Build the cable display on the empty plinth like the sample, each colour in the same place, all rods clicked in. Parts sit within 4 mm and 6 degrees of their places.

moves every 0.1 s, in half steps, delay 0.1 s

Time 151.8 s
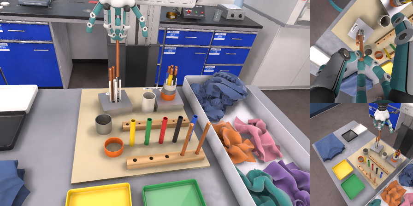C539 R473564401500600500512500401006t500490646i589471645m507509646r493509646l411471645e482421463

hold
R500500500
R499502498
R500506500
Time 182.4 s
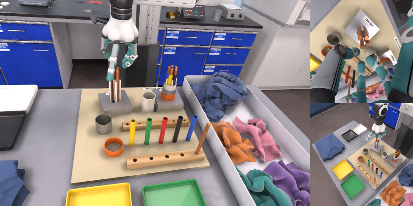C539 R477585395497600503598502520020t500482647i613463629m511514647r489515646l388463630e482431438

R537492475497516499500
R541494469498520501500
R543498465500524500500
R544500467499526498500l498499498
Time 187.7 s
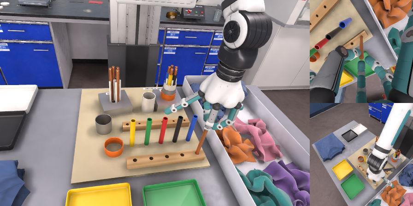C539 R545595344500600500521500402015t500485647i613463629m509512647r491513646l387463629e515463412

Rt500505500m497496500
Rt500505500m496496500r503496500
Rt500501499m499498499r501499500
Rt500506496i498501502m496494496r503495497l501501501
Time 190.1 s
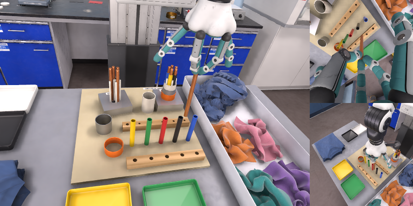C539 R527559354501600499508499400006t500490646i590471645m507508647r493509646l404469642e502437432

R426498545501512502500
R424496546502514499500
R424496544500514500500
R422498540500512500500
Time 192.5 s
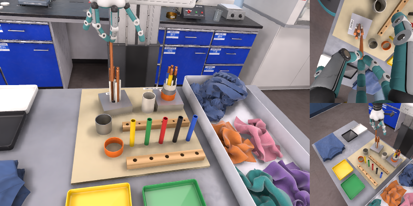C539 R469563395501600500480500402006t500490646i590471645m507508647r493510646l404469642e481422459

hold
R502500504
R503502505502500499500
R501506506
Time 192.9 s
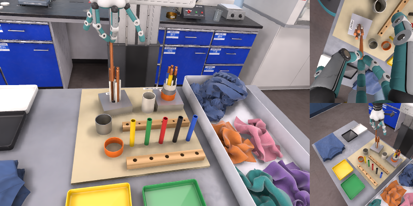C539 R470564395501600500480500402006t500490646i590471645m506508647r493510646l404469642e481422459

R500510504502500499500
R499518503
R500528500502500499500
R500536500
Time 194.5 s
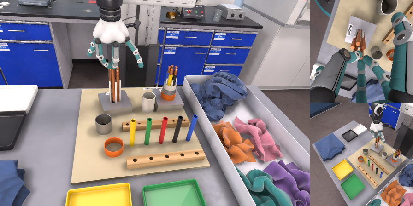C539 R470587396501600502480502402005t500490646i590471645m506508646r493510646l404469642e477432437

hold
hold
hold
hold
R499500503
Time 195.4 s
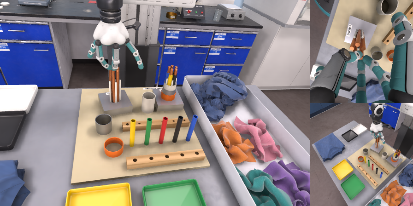C539 R470589396501600502480502402005t500490646i590471645m506508646r493510646l404469642e477433435

R499498503
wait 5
R498498501
hold
R496498502
hold
hold
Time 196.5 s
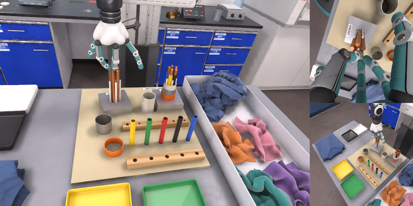C539 R470589396501600502480502402005t500490646i590471645m506508646r493509646l404469642e477433435

hold
R499496503
hold
R499496503
R497496504
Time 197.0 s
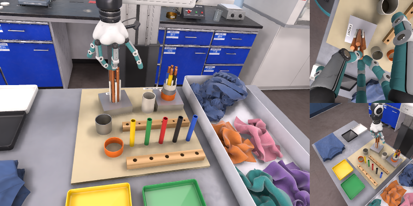C539 R470588396501600502480502402005t500490646i590471645m506508646r493509646l404469642e476433436

hold
Rm489491492
hold
hold
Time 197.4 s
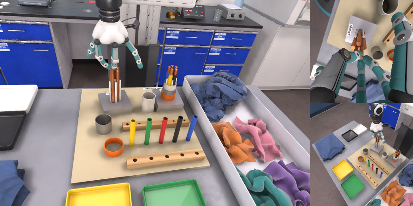C539 R469588396501600502480502402005t500490646i590471645m506508646r493509646l404469642e476433436

hold
hold
R498500501
R498502501
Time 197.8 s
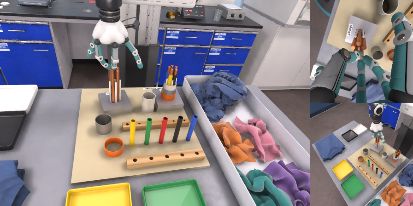C539 R469588396501600502480502402005t500490646i590471645m506509646r493510646l404469642e476433436

R499502503
R501502502
R501504502
R499504503
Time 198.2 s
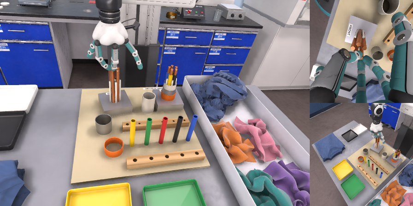C539 R469589396501600502480502402005t500490646i590471645m506509646r493510646l404469642e476433435

R498504501
R498502501m490491492r509489491
R499502503
R500502504
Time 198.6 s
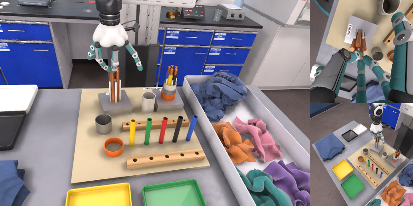C539 R469590396501600502480502402005t500490646i590471645m506509646r493509646l404469642e476434434

R499502503
R499502503
R498502501
hold
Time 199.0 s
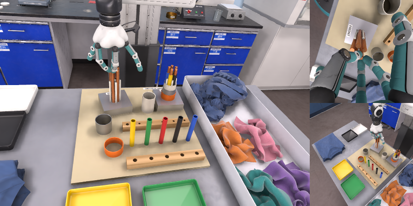C539 R470591396501600502480502402005t500490646i590471645m506509646r493509646l404469642e476435433

hold
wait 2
R501500502
hold
R501502502
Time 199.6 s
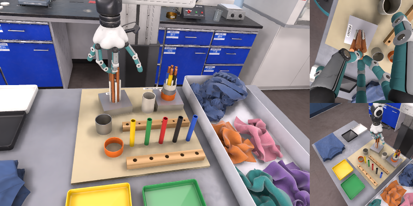C539 R470592396501600502480502402005t500490646i590471645m506509646r493509646l404469642e476435433

R499502503
R499502503
R499502503
R499502503
R499504503
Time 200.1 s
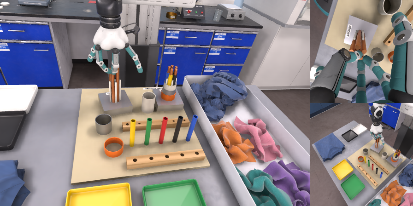C539 R470592396501600502480502402005t500490646i590471645m506509646r493509646l404469642e476435432

R499506503
hold
R499506503
R499508503
R498498501
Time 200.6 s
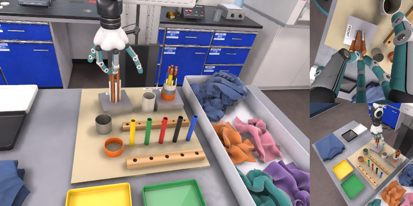C539 R470593396501600502480502402005t500490646i590471645m506508646r493509645l404469642e476436432

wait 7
R498498501
hold
Rt499513492m491491493r510490492
hold
hold
R496498502
hold
hold
R498498501
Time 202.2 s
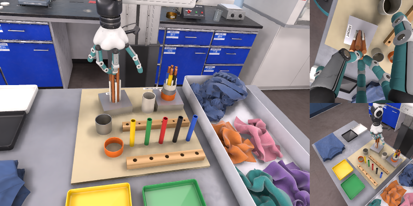C539 R470592396501600502480502402006t500490646i590471645m507509646r493510646l404469642e476436432

hold
hold
R498496501
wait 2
R499496503
R499494503
hold
Rt499512493m490490492
R499496503t499507496m492493494r506493495l499500499
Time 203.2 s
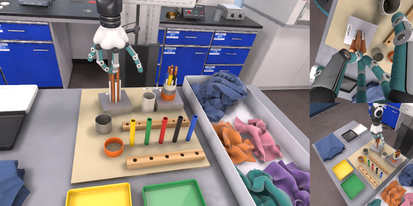C539 R470591396501600502480502402000t500494644i590471645m505507645r496507644l404469642e476435433

Rt500505497i502499499m495494496r502496498l498500499
Rt500506496i503499498m495494495r503495497l499500499
Rm495494496r503496498
Rt500502499i504499498m497498498r500499500l498499498
Rt500501500i507498496m498499499r499500500l498499498
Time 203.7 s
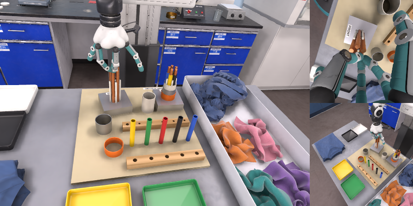C539 R470591396501600502480502402000t500494644i592470643m505506645r495506644l403469642e476435433

Ri508498496r500499500l497499498
Rt500498501i510497494m499500500r500501501l493498495
R497498504i503499498m501501501l495498497
R497492504t500497501m501501500r500501500l497499498
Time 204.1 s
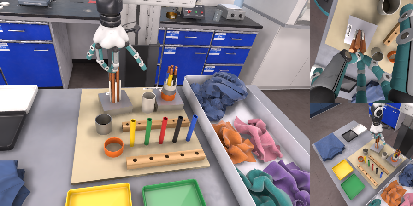C539 R470591396501600502480502402000t500494644i602467638m506507646r494508645l398467638e476435433

R499486503m501502500r500501500
R500482500t500498500i503499498l498499498
R501478497t500497501i508497494r499501501l494498495
R501480497t500497501i509497493m500502501r499501501l493498494
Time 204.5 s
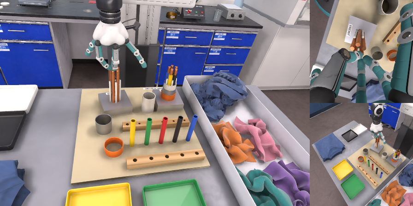C539 R470588395501600502480502402004t500491645i602467638m507508646r494508645l395466636e476433435

Ri508498494r499501501l494498495
Ri505498496
Ri503499497l497499498
Rm501500500
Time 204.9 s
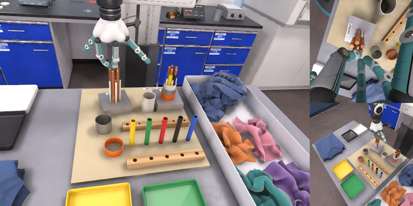C539 R470586395501600502480502402008t500488646i612464630m507510647r493509646l388464630e477432437

R501498497t500496500i501500499m503503500r497504500
R504498489t500492500i504499496m505506500r495506500
R509500478t500490500i504499496m506508500r494508500
R514500469500496500500
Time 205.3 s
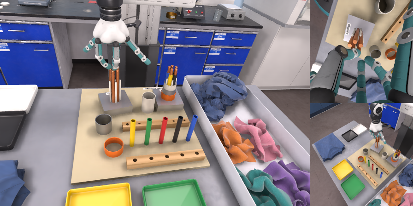C539 R471586393501600502480502402018t500483646i611464631m510513646r490513646l389464631e477432437

R520500459500490500500
R526502449498486501500i502499498
R532504442497482499500
R535504439497476499500i503499497r500501500
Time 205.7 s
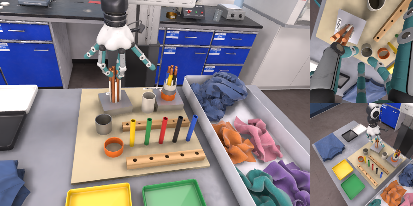C539 R476587383501600502488502401029t500477646i611464631m513518646r487518646l389464631e480435432

R535508436498474501500
R535510434498474501500
R531512436497474499500
R526516440497478499500
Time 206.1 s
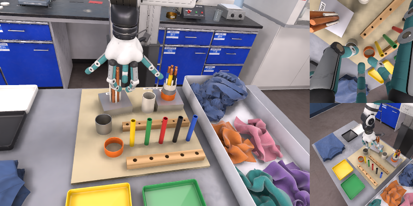C539 R484589368500600501507501400029t500477646i611464631m513518647r487518646l389464631e484441425

R525518446497482499500
R524516448497486499500
R520518459498490501500
R516526470
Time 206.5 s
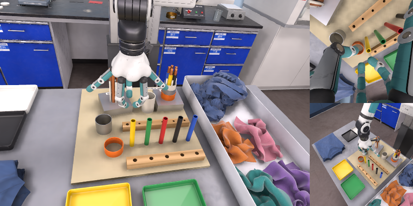C539 R489593356500600500520500402029t500477646i611464631m513518647r487519646l389464631e487448417

R513532480
R507534488
R503532492499500498500
R499530498
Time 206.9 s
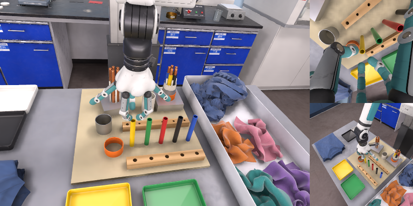C539 R492601352500600500521500402029t500477646i611464631m513518647r487519646l389464631e489454412

R498526501
R498520501
R499514503
R499510503
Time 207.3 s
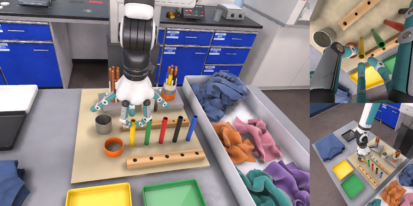C539 R492606351500600500521500402029t500477646i611464631m513518647r487519646l389464631e489459409

R501506502
hold
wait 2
Rt500502500i502499498m498497500r501498500
R498500501t500504500m497496500r502496500
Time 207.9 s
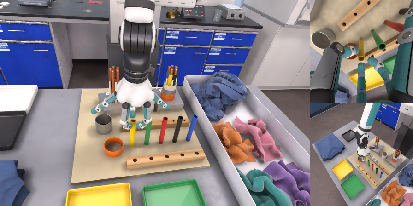C539 R492607351500600500521500402029t500477646i611464631m513518647r487519646l389464631e489460408

Rm497496500
R498500501t500504500m497496500r503496500
Rt500504500m497496500r503496500
Rt500504500m497496500
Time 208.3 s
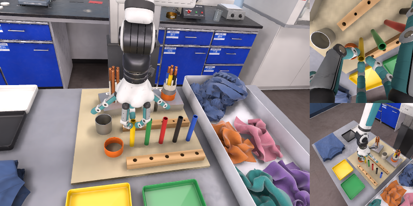C539 R492608351500600500521500402019t500482646i613463629m510514647r489514646l389464631e489460408

Rt500504501m497496500r503496500
Rt500504500m497495499r503496500
Rt500499500m499499499r503496500
Rt500504498m497497498r502498498
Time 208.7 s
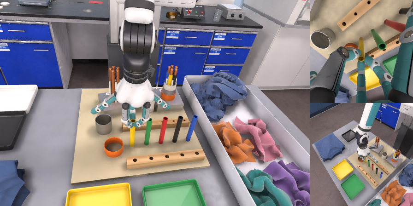C539 R492608351500600500521500402012t500485647i613463629m508511648r492511647l389464631e489460408

Rt500508495i497501502m495494496r503496496l501500501
Rt500512494i494502506m494493495r504495495l505502504
Rt500508495i492503507m496494496r504495496l507502506
Ri493502505m496493496l506502505
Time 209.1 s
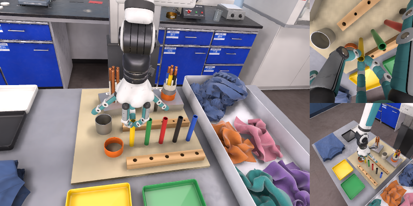C539 R492608351500600500521500402010t500486646i608465634m507510647r492511646l392465634e489460408

Ri494502504l506502505
Rt500508496i494502504l505502504
Ri494502504
Ri493502504
